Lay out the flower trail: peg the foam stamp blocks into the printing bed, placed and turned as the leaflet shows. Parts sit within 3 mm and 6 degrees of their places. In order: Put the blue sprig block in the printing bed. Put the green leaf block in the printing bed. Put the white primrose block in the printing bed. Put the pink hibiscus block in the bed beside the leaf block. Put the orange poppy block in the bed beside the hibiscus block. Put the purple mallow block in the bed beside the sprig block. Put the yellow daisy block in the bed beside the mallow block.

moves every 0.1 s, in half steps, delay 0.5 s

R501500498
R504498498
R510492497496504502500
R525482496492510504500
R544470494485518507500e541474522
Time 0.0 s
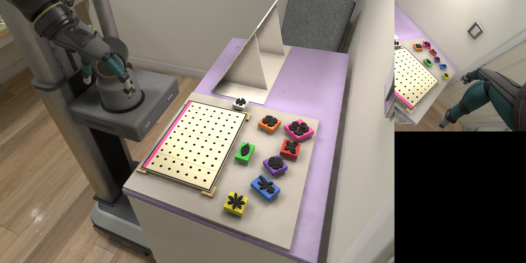C545 R450573362500600500591500459081t513490603i518589604m503589605e389552435

R567460492479524509500e562464530
R593460488473528510500e584458534
R621470484471530509500e604458531
R646492480471530509500e622464522
R668524473475528507500e637472508
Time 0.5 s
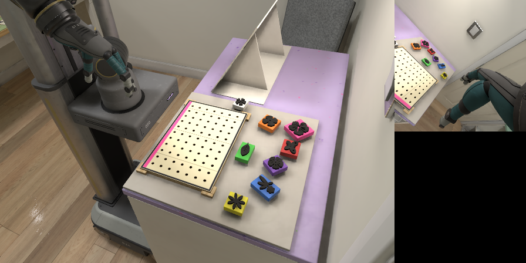C545 R451572362499600498590500456081t513490603i518589604m503589605e390551435

R682564467481524506500e646486492
R687608460489520502500e649500475
R681648458497516498500e643514456
R664678461506514492500e629528441
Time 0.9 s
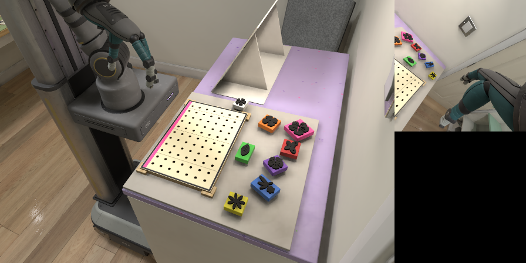C545 R466566359492598484582497443081t513490603i518589604m503589605e402545440

R642698467515514486500e613540429
R618702474522514484500e595548423
R593692484526514482500e577552425
R570670492527512480500e558550431
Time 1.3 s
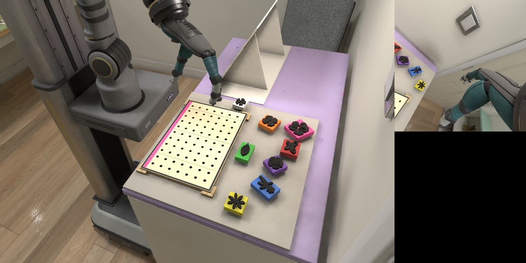C545 R494576354486596476574494433081t513490603i518589604m503590605e425542440

R550640499524512480500e539544442
R533602502519510484500e524534456
R519562501
R510530500
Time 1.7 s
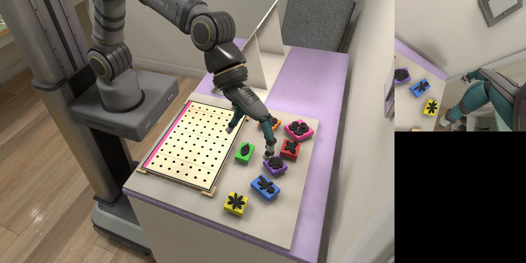C545 R517606349490598485568496426081t513490603i518589604m503590605e445547429

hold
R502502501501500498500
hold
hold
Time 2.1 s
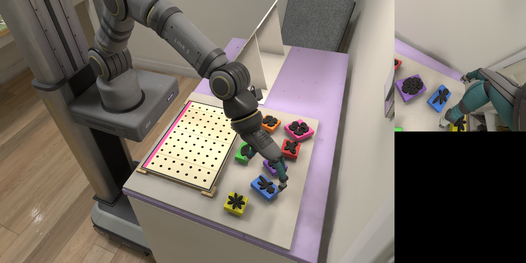C545 R525629349498600498562500422081t513490603i518589604m503590605e453555419

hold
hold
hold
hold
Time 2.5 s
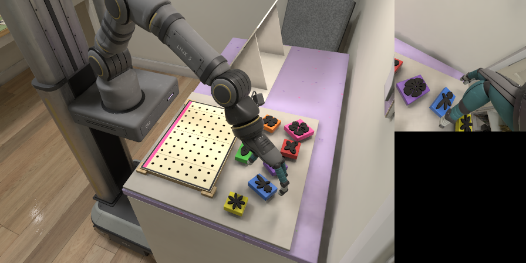C545 R526631349500600500562500421081t513490603i518589604m503590605e454556417

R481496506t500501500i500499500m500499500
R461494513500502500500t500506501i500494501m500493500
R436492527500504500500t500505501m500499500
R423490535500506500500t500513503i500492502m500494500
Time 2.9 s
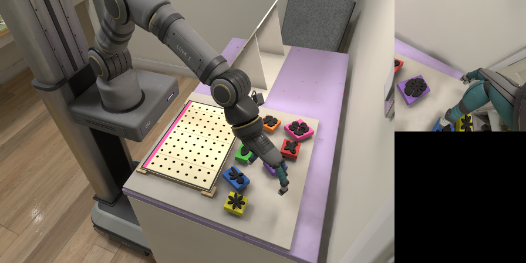C545 R526631349500600500562500421081t513490603i518589604m503590605e454556417

R425492535t500503500i500498500m500498500
R438498527t500503500i500497500m500495500
R461520516t500501500i500499500m500498500
R481540509t500519501i500488501m500492500
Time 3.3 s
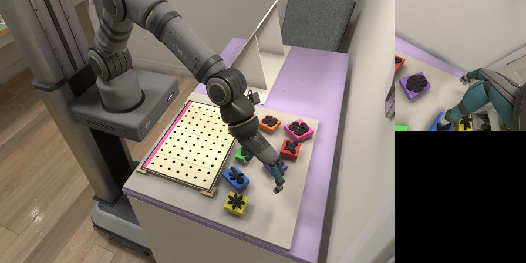C545 R523631350500600500562500421080t513493604i518585605m503586605e452555418

R493540503t500501500i500499500m500499500
Rt500512500i500492500m500496500
Rt500491498i500506499m500501500
hold
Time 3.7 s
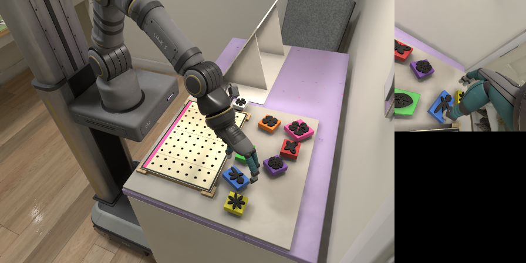C545 R512630356501600500560499420069t513499605i518580606m503582605e445549425

Ri500506499
Rm500501500
R503508500t500498500
R503524502
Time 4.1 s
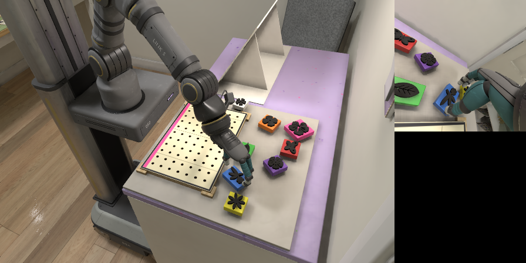C545 R510635356500600500560500420054t513509606i518573606m504578605e445549424

R505538504
R503542502
R503534502
hold
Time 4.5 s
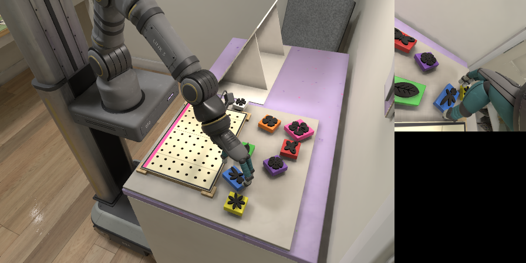C545 R510635356500600500560500420067t513500604i518579605m504579605e445549424

hold
hold
Rt500505500i500494500m500495500
hold
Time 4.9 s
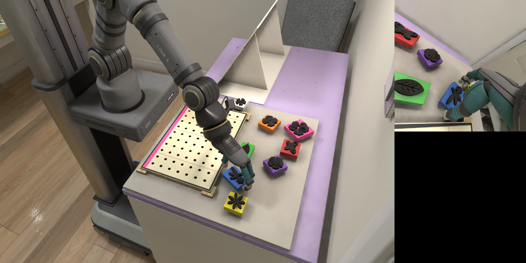C545 R511640357500600500560500420068t513499604i518580605m504579605e447550423

Rt500505500i500495500m500495500
Rt500505500i500495500m500495500
Rt500505500i500495500m500495500
Rt500501500i500499500m500495500
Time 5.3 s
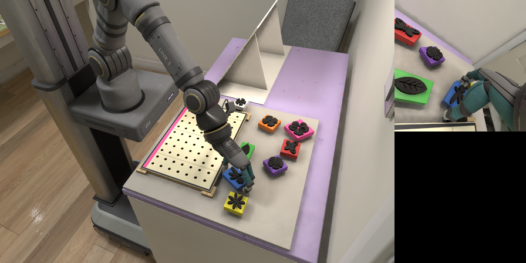C545 R511642357500600500560500420068t513499604i518580605m504579605e449551423

Rt500505500i500497500m500499500
Rt500513500i500493500m500498500
Rt501521498i500488499m500495499
Rt501521498i500487499m500494499
Rt501521498i499486499m500492499
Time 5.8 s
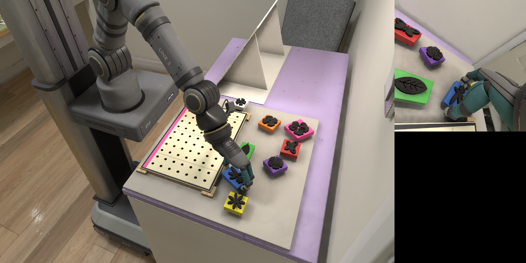C545 R511642357500600500560500420055t513504604i518572605m504572605e449551423

hold
R500494500
R500470500
R497444500500498500500
R488432506500484500500
R475436514502466501500
R459454522502442501500
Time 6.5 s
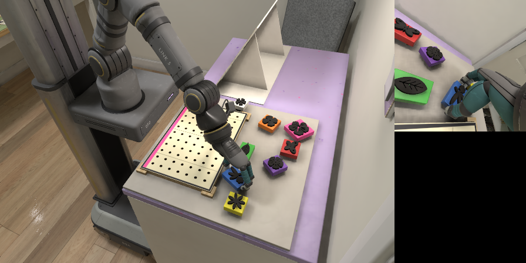C545 R511642357500600500560500420053t513506605i517571605m503572606e449551423

R449470530502424501500
R440482535500410500500
R434490544500400500500
R432494547500392497500
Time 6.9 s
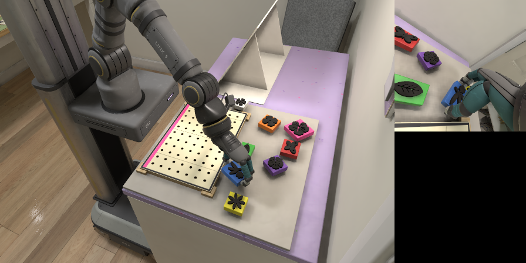C545 R511636357500600500561500421053t513506605i517571605m503572606e445549424

R428496549502388497500
R426498548502388497500
R426498545503388500500
R424502544503388500500
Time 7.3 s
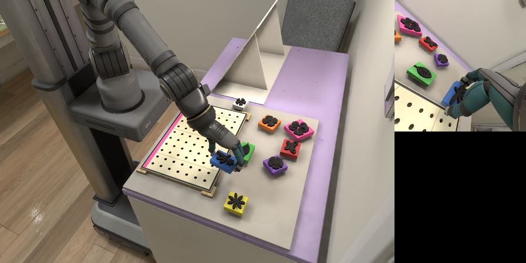C545 R503630362499600500585501447053t513506605i517571605m503572606e433546423

R426504545503388500500e477518461
R427504543503392500500e479516465
R431502544502398501500
R440504538502412501500
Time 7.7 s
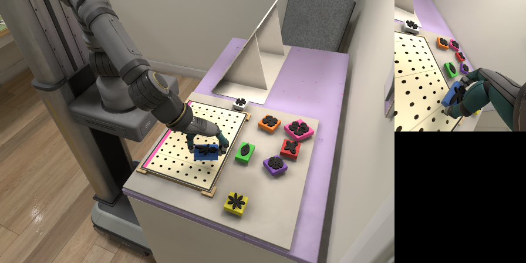C545 R492629369499600499600501504053t513506605i517571605m503572606e425546421

R451510531502428501500
R466522520502452501500
R480536510500472503500
R492540504
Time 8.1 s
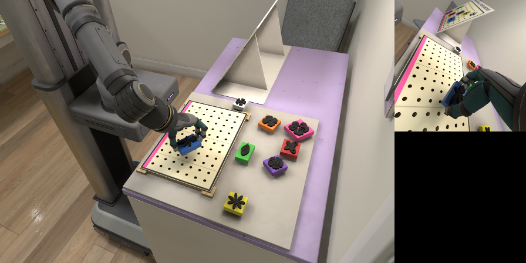C545 R480629376501600499580500560053t513506605i517571605m503572606e421548416

R497536500
R500524500
R500512500
hold
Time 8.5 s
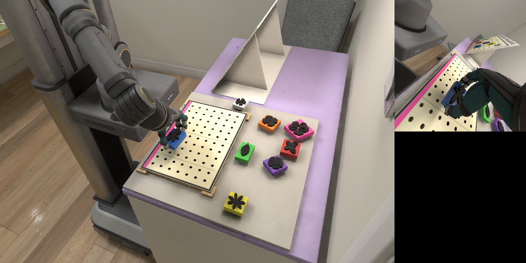C545 R471631382501600500547500588053t513506605i517571605m503572606e420549414

hold
hold
R504502501500498500500
R509504501500496500500
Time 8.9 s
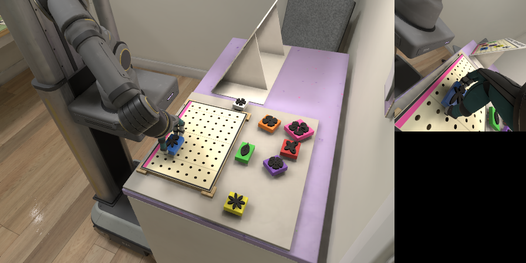C545 R470636382500600500542500591053t513506605i517571605m503572606e420551411

hold
R507502500
hold
hold
hold
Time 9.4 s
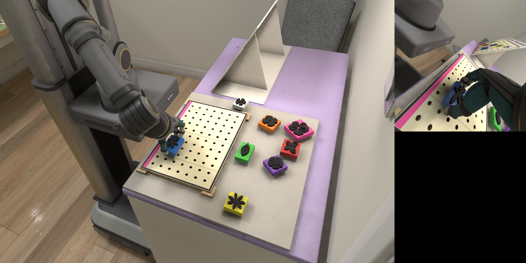C545 R470637382500600500542500591053t513506605i517571605m503572606e420551410

hold
R500500500500498500500
R502500501
R502504501
R503506500
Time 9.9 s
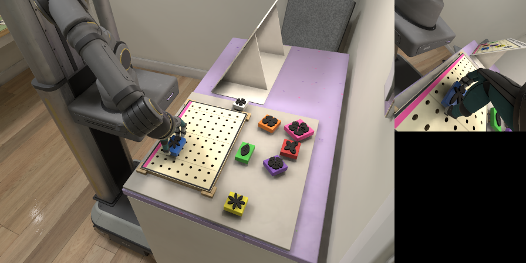C545 R471638383500600500541500591053t513506605i517571605m503572606e421552410

R501508498
R501508498
R501508498
R503510500
R502510501
R502510501
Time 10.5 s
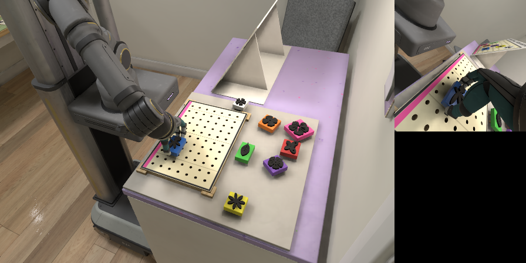C545 R472638383500600499540500592053t513506605i517571605m503572606e421552409

hold
hold
hold
hold
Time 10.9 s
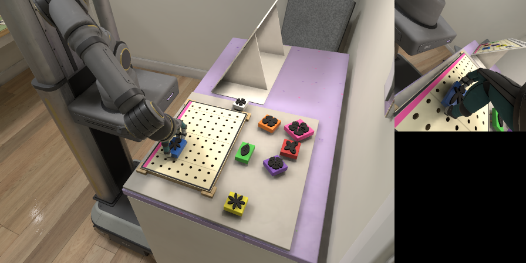C545 R472640383500600500540500592053t513506605i517571605m503572606e421553408

Rt500511500i500493500m500496500
Rt500501500i500500501m500499500
Rt500499500i500501500m500501500
Rt500499500i500502500m500502500
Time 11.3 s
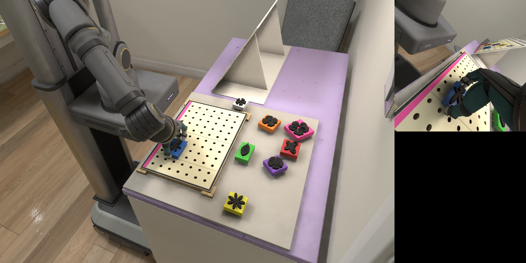C545 R472641383500600500540500592053t513506605i517571605m503572606e421553408

Rt500499500i500502500m500503500
Rt500498500i500503500m500503500
Rt500495500i500505500m500505500
Rt500496500
Rt500498500
hold
R498486499t500501500
R497460498
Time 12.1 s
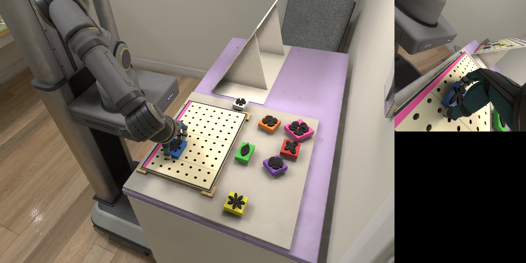C545 R472641383500600500540500592060t513502605i517575606m503575606e421553408

R510440497t500499500i500501500m500501500
R534438495t500499500
R572450493500502500500
R611466489502504501500
R641478486501506498500
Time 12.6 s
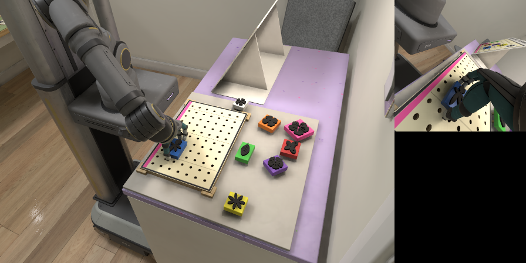C545 R472641383500600500540500592066t513499605i517578606m503578606e421553408

R655488481501506498500
R656494479501506498500
R649496482500506500500
R629498485500506500500
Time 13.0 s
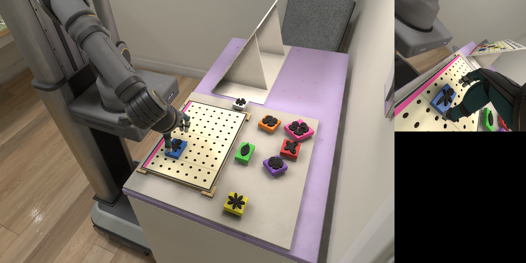C545 R476632382500600499540501592068t513499605i517579606m503579606e422551410

R603500488498506499500
R569514493
R538534495
R516542499
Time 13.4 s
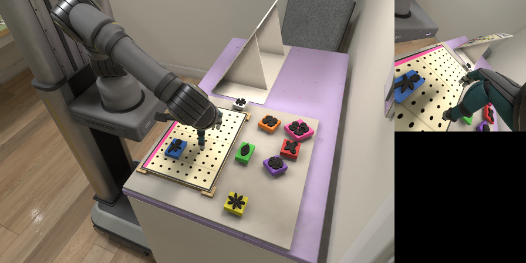C545 R498629379500600500543500590068t513499605i517579606m503579606e432559401

R504532501
hold
hold
hold
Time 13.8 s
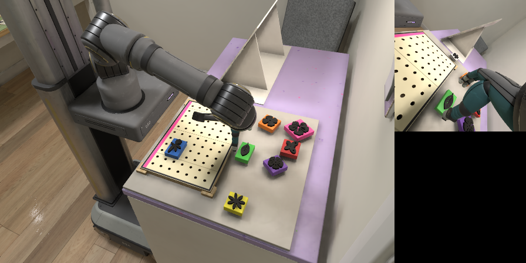C545 R517629377499600500545500589068t513499605i517579606m503579606e445569396

hold
R500520497
R498542496
R498552496
